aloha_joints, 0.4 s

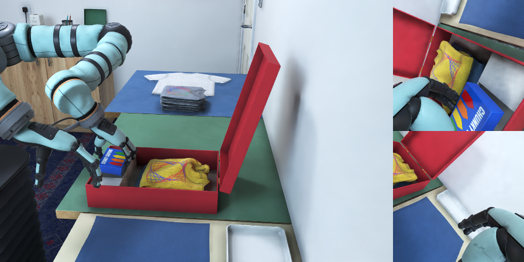R joints 78 89 -53 142 89 -89 101, 446 -216 180, 8 1 -100, 99 9 8, 81, tips 13 -9 104, 18 88 105, 3 89 105. L joints 101 35 -84 115 109 -128 138, 440 49 80, -15 36 -92, -99 0 16, 54, tips 13 -7 105, 18 -74 105, 3 -74 105. Torso joints 181. Base. Camera 692 -720 512, -6 91 -41, 100 8 2
[1.756, 0.611, -1.470, 2.011, 1.904, -2.228, 2.406, 0.67, 0.013, -0.007, 0.105, 0.018, -0.074, 0.105, 0.003, -0.074, 0.105, 1.362, 1.547, -0.919, 2.486, 1.549, -1.559, 1.755, 1.00, 0.013, -0.009, 0.104, 0.018, 0.088, 0.105, 0.003, 0.089, 0.105, 0.181, 0.000, 0.000, 0.000]

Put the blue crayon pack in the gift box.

[1.725, 0.607, -1.454, 2.004, 1.891, -2.249, 2.405, 0.49, 0.013, -0.018, 0.104, 0.018, -0.068, 0.105, 0.003, -0.069, 0.105, 1.359, 1.545, -0.921, 2.485, 1.544, -1.557, 1.755, 1.00, 0.013, -0.009, 0.104, 0.018, 0.089, 0.105, 0.003, 0.088, 0.105, 0.182, 0.000, 0.000, 0.000]
